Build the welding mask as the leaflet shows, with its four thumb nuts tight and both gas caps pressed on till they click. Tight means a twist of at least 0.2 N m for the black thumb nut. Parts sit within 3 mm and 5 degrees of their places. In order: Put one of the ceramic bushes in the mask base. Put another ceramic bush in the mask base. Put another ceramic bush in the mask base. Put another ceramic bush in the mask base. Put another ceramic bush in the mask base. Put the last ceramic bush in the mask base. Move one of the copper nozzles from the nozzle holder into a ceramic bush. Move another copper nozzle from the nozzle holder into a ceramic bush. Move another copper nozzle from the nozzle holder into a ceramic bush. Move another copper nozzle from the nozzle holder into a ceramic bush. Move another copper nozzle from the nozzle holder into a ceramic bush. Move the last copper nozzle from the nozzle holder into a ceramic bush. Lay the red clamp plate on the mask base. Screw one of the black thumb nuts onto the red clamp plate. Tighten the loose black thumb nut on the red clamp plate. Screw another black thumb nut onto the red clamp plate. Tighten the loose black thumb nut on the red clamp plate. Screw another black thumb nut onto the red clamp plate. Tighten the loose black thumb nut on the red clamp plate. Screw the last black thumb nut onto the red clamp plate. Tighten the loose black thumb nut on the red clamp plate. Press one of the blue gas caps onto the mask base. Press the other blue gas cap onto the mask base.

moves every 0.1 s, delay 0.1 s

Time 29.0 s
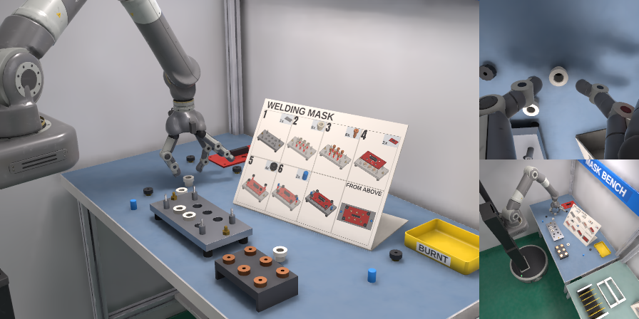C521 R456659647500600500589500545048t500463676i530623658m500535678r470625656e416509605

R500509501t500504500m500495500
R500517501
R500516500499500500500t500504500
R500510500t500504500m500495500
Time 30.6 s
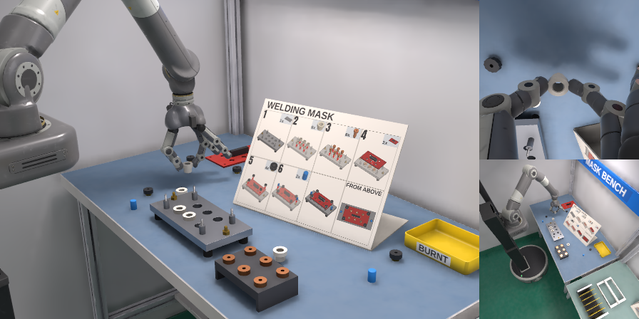C521 R456651645500600500588500548026t500473675i530609669m500522678r470615664e415506603

R505472457500496500500r500492505
R505483450500495500500r500492505
R506490448499495500500i500496503r500492505
R506496447499496500500i500494504r500492505
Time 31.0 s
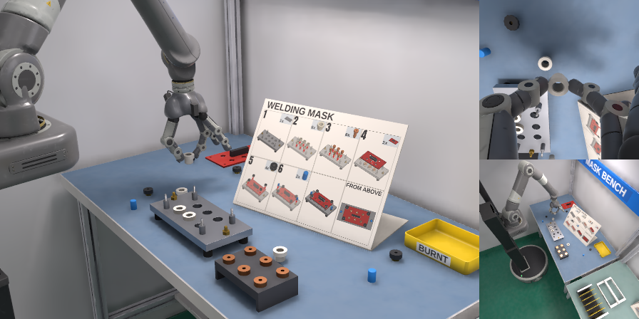C521 R459640626501600501584498554026t500473675i530608670m500522678r470606671e414492589

R506499446499496500500i500495503r500493504
R506500446500496501500i500501499r500496502
R505500446500496501500i500501499
R506500446499496500500i500499500r500499500
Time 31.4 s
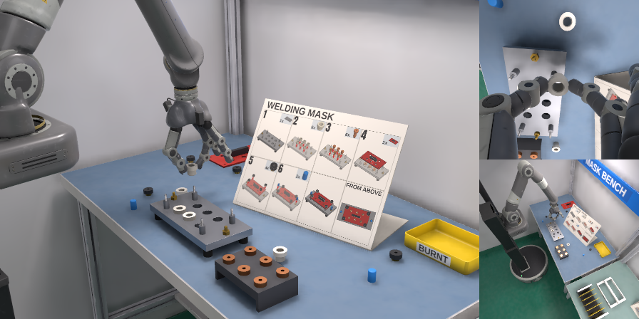C521 R463640603501600501580499560026t500473675i530604672m500522678r470599675e419486576

R506500447499496499500
R505502447500496500500i500496502r500498501
R505505447500496500500i500495502r500497501
R506514450499496500500
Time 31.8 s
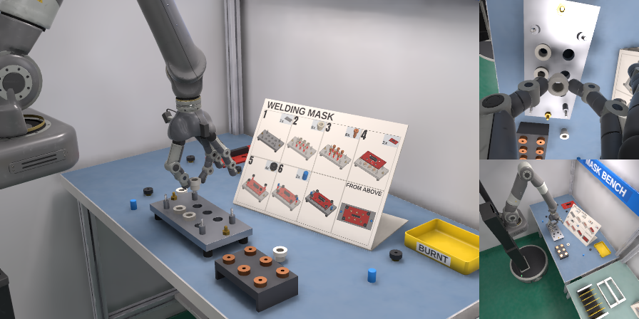C521 R466640579501600501576498565026t500473675i530602673m500522678r470597675e424482563

R505522457499496500500i500496502
R503527473499497500500i500496502
R501526487500498500500
R500516496
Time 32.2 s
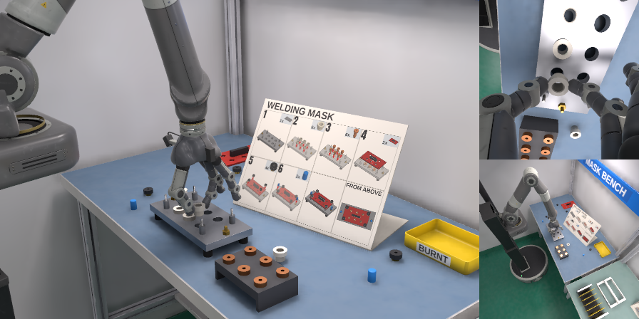C521 R469650563501600501572499569026t500473675i530596676m500522678r470595676e435487555

R500505500
hold
hold
R500503500499500500500
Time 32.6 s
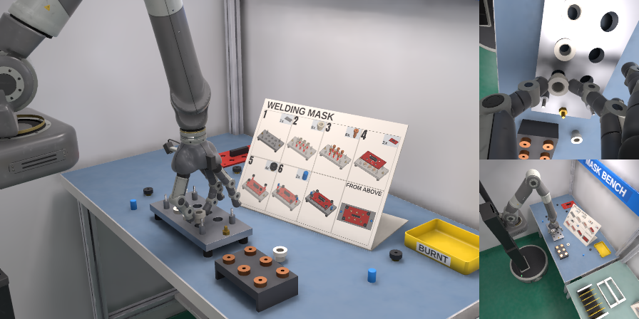C521 R469653563501600501572498569026t500473675i530595676m500522678r470595676e439490555

R500506500
R500507501
R500507500
R500507500
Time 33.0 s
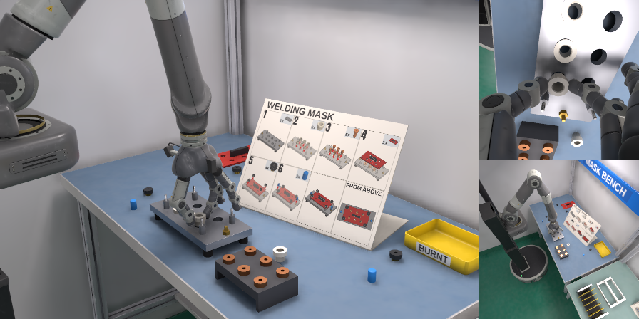C521 R469655563501600500572499569026t500473675i530595676m500522678r470595676e441491556

R500506500
hold
hold
Rt500510497m500485495
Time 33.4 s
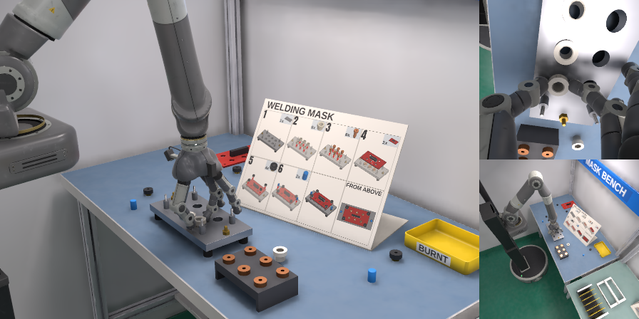C521 R469657563501600500572499569026t500473675i530595676m500522678r470595676e443493556

Rt500503499m500495499
R500499500t500499500m500501500
R500498500t500498500m500502500
R500496500t500497500m500503499
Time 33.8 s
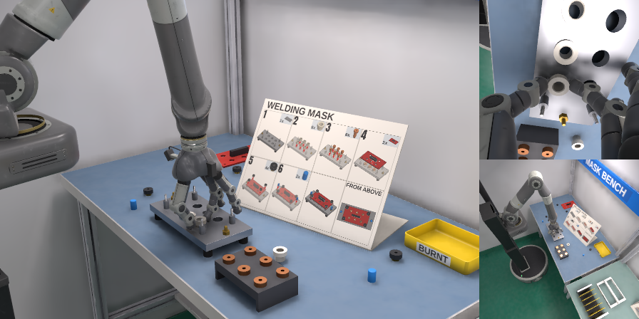C521 R469657563501600500572499569029t500472675i530595676m500524678r470595676e442493556

R500495500t500496500m500503499
R500493500t500491500i500515492m500510500r500515492
R499492500t500493500i500517491r500517491
Ri500517490r500517490
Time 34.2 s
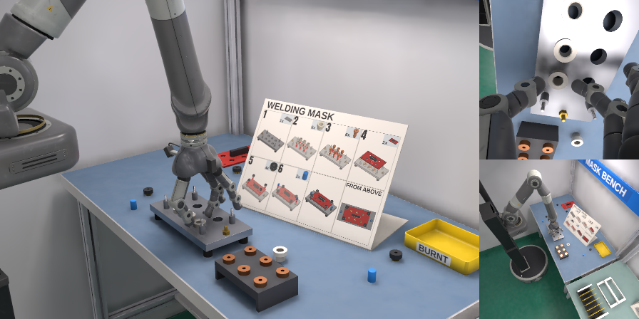C521 R469655563501600500572499569041t500466675i530602673m500530678r470602673e441491556

R500499500i500514490r500516489
R500500500i500512491m500501500r500513490
Ri500510491r500510492
hold
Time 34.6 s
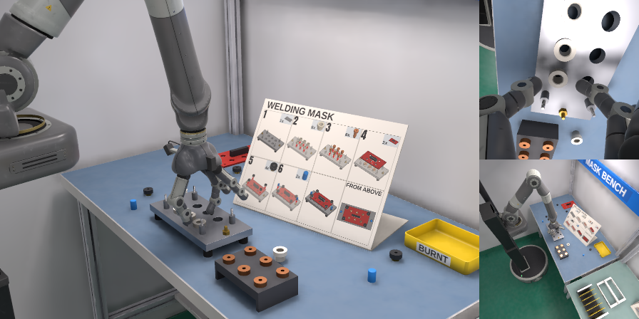C521 R469654563501600500572499569048t500463675i530620661m500535678r470621660e440490556

R500500500i500502498
R502493499500497500500i500505496
R504480498500493500500i500505496r500501499
R512473492500489500500i500504496
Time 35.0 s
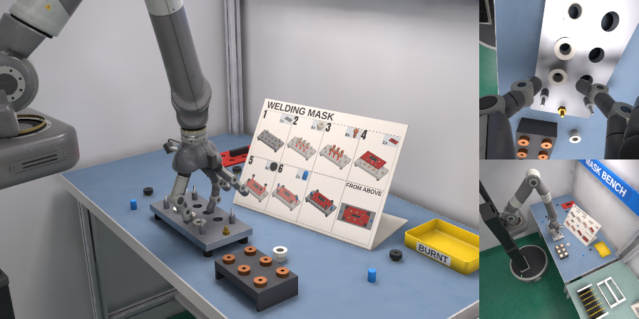C521 R469651563501600500570499572049t500463675i530622659m500535678r470624658e439489555

R525473484500485500500
R537480477499483501500e500496481
R543489474499483501500i500504496e510505482
R543496474500483500500e517510479
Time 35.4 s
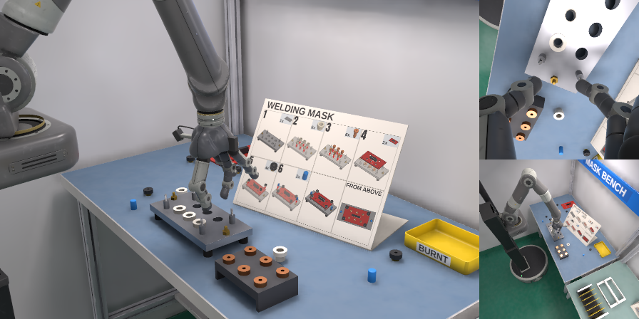C521 R482641556501600500551500586049t500463675i530621660m500535678r470624657e435484548

R543500473500482500500
R543504472500482500500
R543510474500483500500
R539518476500483500500
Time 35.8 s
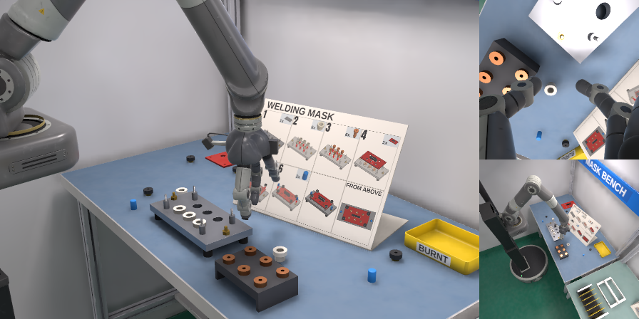C521 R502642545500600500526500597049t500463675i530622660m500535678r470625657e444490538

R532528480500482499500
R523533485500485499500
R512532493500488499500
R504523498500492499500
